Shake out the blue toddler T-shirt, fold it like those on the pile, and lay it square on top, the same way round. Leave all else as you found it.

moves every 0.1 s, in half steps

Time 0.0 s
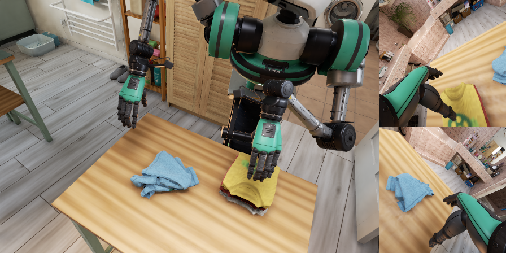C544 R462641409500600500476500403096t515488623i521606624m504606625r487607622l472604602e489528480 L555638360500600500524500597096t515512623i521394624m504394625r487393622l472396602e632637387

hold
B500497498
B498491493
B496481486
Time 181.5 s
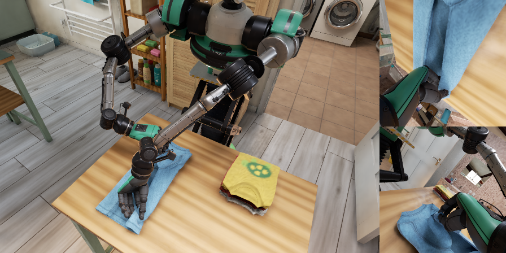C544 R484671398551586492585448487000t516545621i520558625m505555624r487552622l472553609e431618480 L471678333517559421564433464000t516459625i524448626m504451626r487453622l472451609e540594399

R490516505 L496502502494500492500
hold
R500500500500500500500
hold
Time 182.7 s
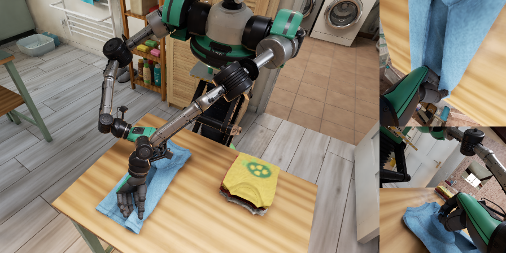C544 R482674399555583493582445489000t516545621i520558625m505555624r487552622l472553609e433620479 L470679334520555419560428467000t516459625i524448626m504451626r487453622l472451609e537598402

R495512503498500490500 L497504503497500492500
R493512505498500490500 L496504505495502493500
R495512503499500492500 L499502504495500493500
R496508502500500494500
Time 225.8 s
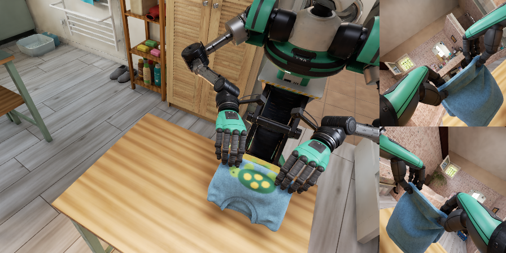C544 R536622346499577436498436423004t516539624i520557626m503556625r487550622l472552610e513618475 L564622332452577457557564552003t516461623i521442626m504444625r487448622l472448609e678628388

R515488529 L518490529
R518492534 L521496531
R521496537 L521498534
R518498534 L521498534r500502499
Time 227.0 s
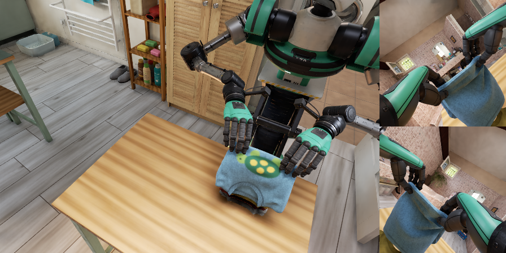C544 R543623358499577436498436424004t516539624i520557626m503556625r487550622l472552610e512622484 L571623343452577457557564552003t516461623i521442626m504444625r487449622l472448609e686632392

hold
hold
R500498503
hold
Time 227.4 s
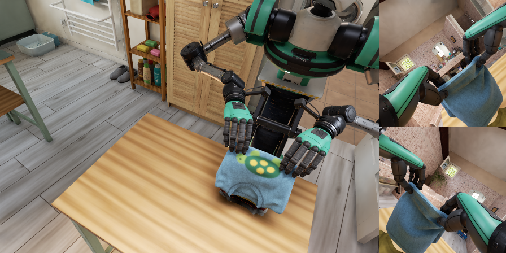C544 R543623358499577436498436423004t516539624i520557626m503556625r487550622l472552610e512622484 L571623343453577457557564552003t516461623i521442626m504444625r487449622l472448609e686632392

hold
hold
hold
hold
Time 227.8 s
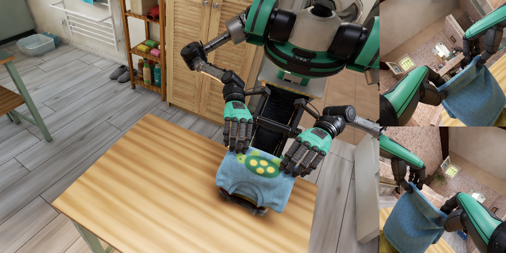C544 R543623358499577436498436423004t516539624i520557626m503556625r487550622l472552610e512622484 L571623343453577457557564552003t516461623i521442626m504444625r487449622l472448609e686632392

hold
hold
hold
hold
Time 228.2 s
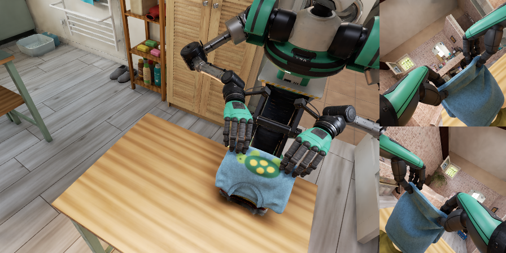C544 R543623358499577436498436423004t516539624i520557626m503556625r487550622l472552610e512622484 L571623343453577457557564552003t516461623i521442626m504444625r487449622l472448609e686632392

hold
hold
hold
hold
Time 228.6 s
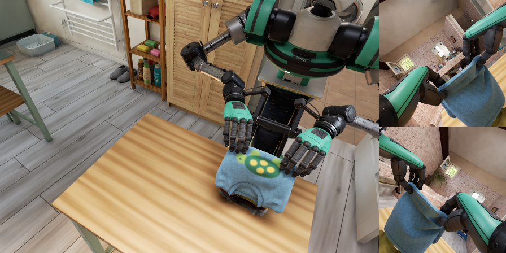C544 R543623358499577436498436423004t516539624i520557626m503556625r487550622l472552610e512622484 L571623343453577457557564552003t516461623i521442626m504444625r487449622l472448609e686632392

hold
hold
hold
R503504503 L503504505
R506508505 L505510510
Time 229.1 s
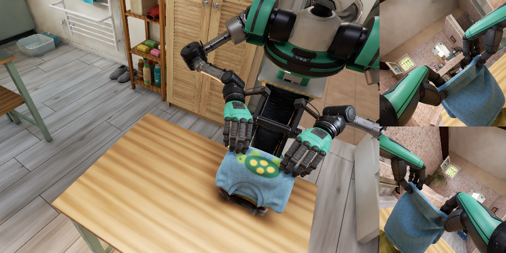C544 R543624358499577436498436423004t516539624i520557626m503556625r487550622l472552610e512622484 L571624343453577457557564552003t516461623i521442626m504444625r487449622l472448609e686632392

R508512509 L505512512
R507514514 L505512512
R507516514 L505514512
R507518514 L505516512
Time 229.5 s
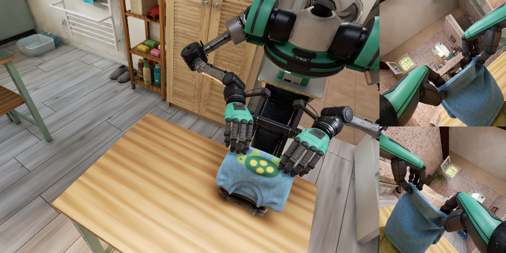C544 R544627360499577436498436423004t516539624i520557626m503556625r487550622l472552610e513624487 L572627346453577457557564552003t516461623i521442626m504444625r487449622l472448609e688634394

R508518512 L507520514
R508522512 L507524517
R510528519 L510528522e518510516
R513536527 L515534529e524510521
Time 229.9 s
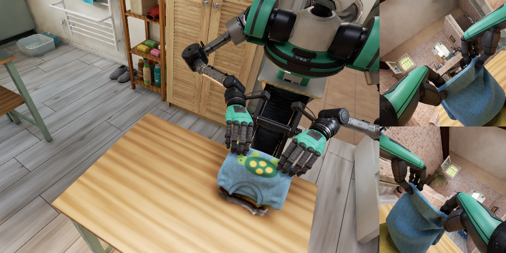C544 R546631363499577436498436423004t516539624i520557626m503556625r487550622l472552610e514626490 L573631349452577457557564552003t516461623i521442626m504444625r487449622l472448609e690636397

R518542537 L520540535e529514528
R520546541e507516541 L523544541
R523548544 L526550544
R524548542 L527552542
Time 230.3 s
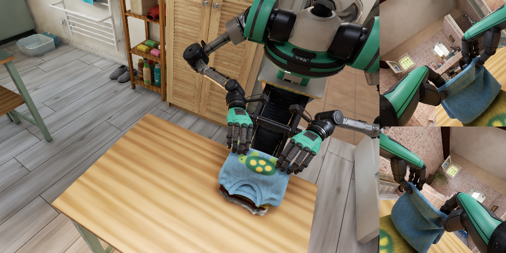C544 R550641371499576436498436424004t516539624i520557626m503556625r487550622l472552610e516630498 L577641357452577457557564552003t516461623i521442626m504444625r487449622l472448609e697639404

R526548544 L527552539
R524548545 L524550539
R521544542 L523546538
R521542537 L520542535
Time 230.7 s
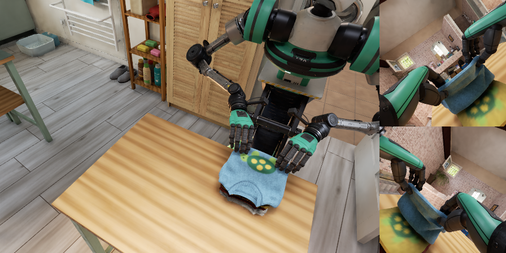C544 R555650380499577436498436423003t516539624i520557626m503556625r487550622l472552610e520634507 L582651365452577457557564551003t516461623i521442626m504444625r487449622l472448609e703642413

R519538533 L518538531
R518536529 L516534527
R514532523 L514528523e516502524
R513528519 L510526519e513500519
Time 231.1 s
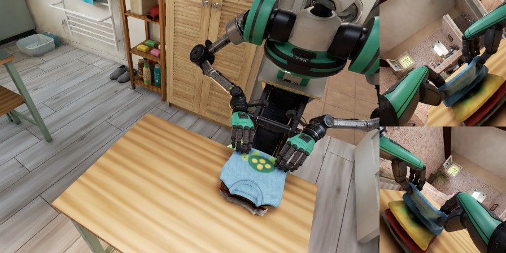C544 R559658386499576436498436424003t516539624i520557626m503556625r487550622l472552610e524637513 L586658371452577457557564552003t516461623i521442626m504444625r487449622l472448609e706644420

R510526516 L508524515
R508522512e508504512 L506522511
R505514507 L503512505
L502506501
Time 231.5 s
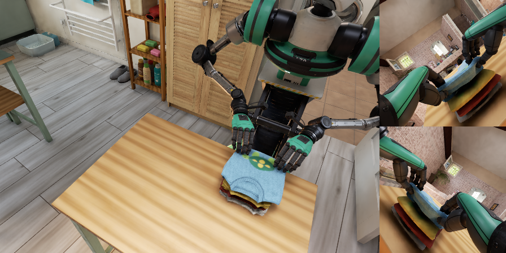C544 R560662389499576436498436424004t516539624i520557626m503556625r487550622l472552610e526638516 L587662374453577457557564552003t516461623i521442626m504444625r487449622l472448609e708644423

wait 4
L501498498
hold
hold
R500500500
hold
hold
hold
R500500497t502522491i500485494m501493497r500500499l500501500 L498500499t502479492i500514495m500507497r501501500l500499500
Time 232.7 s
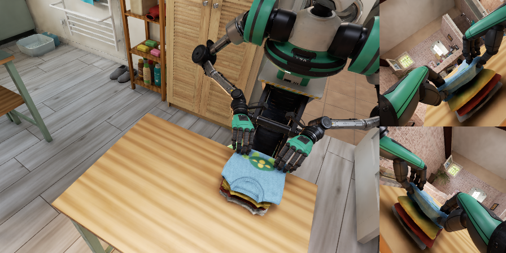C544 R560662389499577436498436423004t516539624i520557626m503556625r487550622l472552610e527638516 L587662373453577457557564552003t516461623i521442626m504444625r487449622l472448609e708644423

R498498496t501512495i500491496m501496498r500504499l500504500 L496500499t501489496i500508497m500503498r501497500l500495500
R497496495t499496500i500503499m501505500r500511500l500509500 L491498498t500505500i500496499m500494500r501492499l500487500
R498496493t499497501i500501500m501502500r501508500 L491496498t499504501i499499500m500498500r500493499l500493500
R499494492t499491501i500507500m501507500r501510500l500509500 L493492496t499510501i500493500m500493500r500490499l500494500
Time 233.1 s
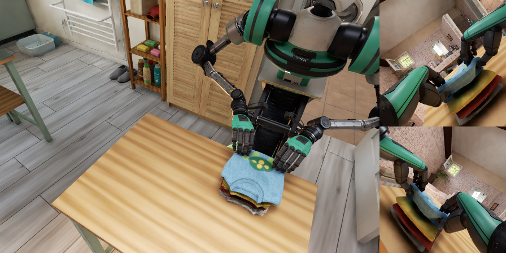C544 R560662387499577436498436423010t515535624i521560626m504560626r487559622l472560610e526639515 L586662373453577457557564552011t515465624i521440626m504440625r488442621l472439610e707645423

R501492493t499494501i500504500m500503500r500503500l500505500 L495492496t499507501i500496500m500497500r500495500l500496500
R503492497t499489499i500508499m500507499r500507500l500508500 L496490499t500511500i500492499m500492500r500491500l500492500
R504492501t500498500i500501500m500501500r500501500l500502500 L497492503t500501500i500499500m500499500r500498500l500496500
R506494508t500496500i500505500m500505500r500506500l500506500 L502494510t500504500i500495500m500495500r500494500l500493500
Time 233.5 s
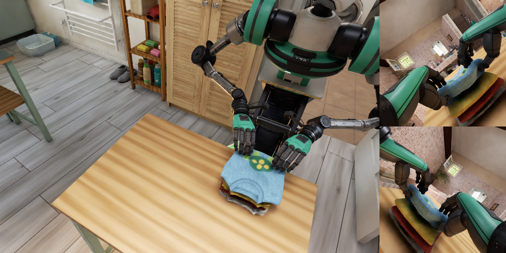C544 R561660387499577436498436423024t515527624i521565625m504565625r488565622l472567610e526638514 L585660373452577457557564552025t515474625i521434625m504434625r488434621l472433610e706645422

R508496515i500502500m500503500 L510496516500502500500t500501500i500498500m500498500r500497500l500497500
R510498522500498500500t500493500i500508500m500508500r500509500l500509500 L513498522500506500500t500507500i500492500m500492500r500492500l500491500
R512496523500496500500t500499500i500501500m500501500r500502500l500502500 L514498523500506500500t500501500i500499500m500499500r500499500l500499500
R510496525502496501500t500495500i500505500m500505500r500505500l500505500 L516498524501506498500t500505500i500495500m500494500r500495500l500494500
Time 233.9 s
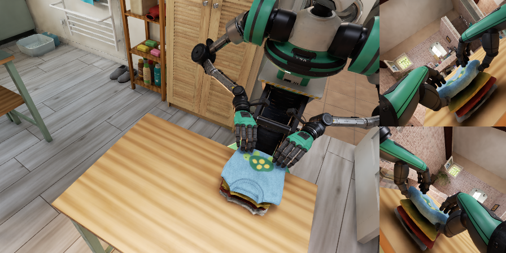C544 R563660391500577436499436423032t515523625i521570625m504570625r487571622l472573610e526637517 L588660377451577458558564550033t515477625i521429625m504429625r488429621l472427610e709643423

R509498526t500499500i500501500m500501500r500501500l500501499 L516496524501508498500t500501500i500499500m500499500r500499500l500499499
R509498523504498501500t500493500i500507500m500508500r500507500l500507500 L513498522503508497500t500507500i500493500m500493500r500492500l500493499
R506498521506498500500t500489500i500511500m500511500r500511500l500510500 L511498518504508495500t500511500i500489500m500489500r500489500l500489500
R503490515507496501500t500488500i500511500m500511500r500511500l501508500 L511492512504508495500t500511500i500489500m500489500r500489500
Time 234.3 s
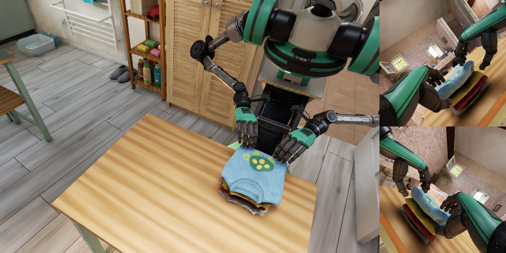C544 R564659396500579438500438421050t515515625i521579625m504580625r487580622l472582610e524635520 L590659382451579463563562548050t515485625i521420625m504420626r487419621l472417609e714640422

R498484514508496499500m500507500l501505500 L509484508504508495500
R496474510508498499500i500503500l500504500 L509474502505506494500
R496470507507498501500 L508470499504506493500l500499500
R497478503504498501500 L506478500
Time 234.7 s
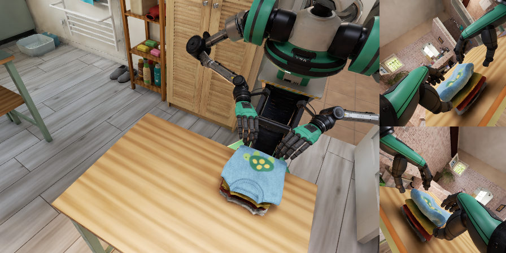C544 R564654398501582442503442418060t514509625i521584625m504584625r487584622l472587610e519629519 L592654382453582467567558546060t514490625i521416625m504416625r487415621l472413610e716634416

R499490502 L502490501501502498500
hold
hold
R495504493508506499500t501498500i500503500m500503500r500503500l500502500 L498504490505494494500t501502500i500498500m500498500r500498500l500498500
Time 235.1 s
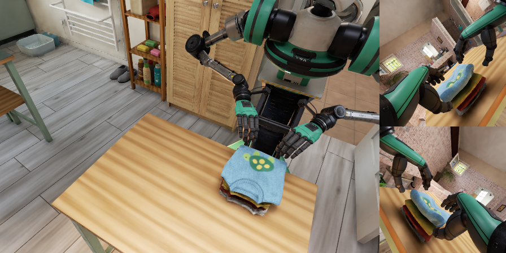C544 R563654398501582443502443418060t514509625i521584625m504584625r487585622l472587610e518628519 L592654383453582468568557547060t514491625i521416625m504416625r487415621l472413610e717633415

R492512485518512500500t501497500l500503499 L493510483510490485500t501503500i500497500m500497500r500497500l500497499
R493518486520512499500t500497500i500504500m500504500r500504500 L495516485512490484500t500504500i500496500m500496500r500496500
R497520492517510499500t500497500i500503500m500503500l500502499 L497520492510492485500
R500524500514506499500t500497500i500503500m500503500r500503500 L501524498509494489500t500503500i500497500m500497500r500497500l501499500e484506491
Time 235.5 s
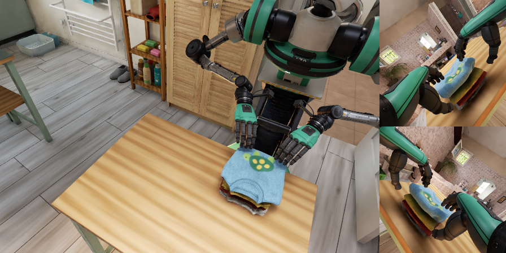C544 R562658396498589454495454411068t515506625i521588625m504588625r487589622l472590609e519631513 L592658380464589472570546555067t515494625i521412625m504412625r487411621l472410609e712636412

R502526504511504499500l500502499 L502528504508496491500t500503500e490504496
R502530504508502499500 L505532504505496494500l500499500e495506503
R502530504506502500500i500501500m500501500 L502530504503498497500r500499500l500499500e496506507
R502528504l500501500 L502528504
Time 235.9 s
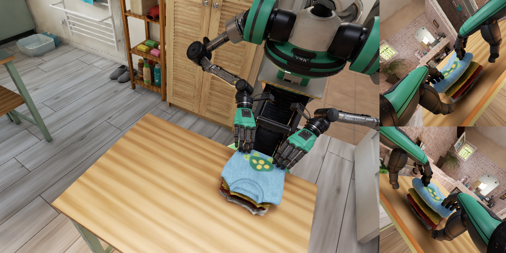C544 R562664397497591459493459409071t515504625i521590625m504590625r487590622l472592608e520633512 L592664381468591474570541558071t515497625i521410625m504410625r487409621l473409609e710637412

R502522504 L500522506501500498500
R503518505e500500503 L502520507
R502516504 L502518504
R502514504 L502514504
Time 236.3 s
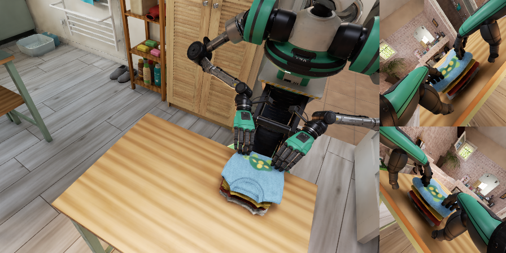C544 R563668398497591459493459409072t515504625i521590625m504591625r487590622l472592608e520633513 L593668382469591474570540559072t515497625i521410625m504410625r487409621l473409609e710638414

R502510504 L502510504
R502506504 L503506505
R502502504 L503502503
R503490503m500499500 L503488503
